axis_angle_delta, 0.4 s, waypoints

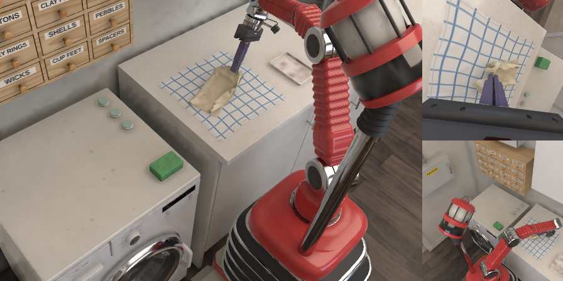R 559 -119 1010, -8 42 -90, -16 89 43, 3. Camera -255 931 2120, 42 -50 -76, -69 -72 10

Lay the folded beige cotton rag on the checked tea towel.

position: 0.6 -3.7 -4.9; rotation: 0.99 0.17 0.00 11.2; gripper: 0.0
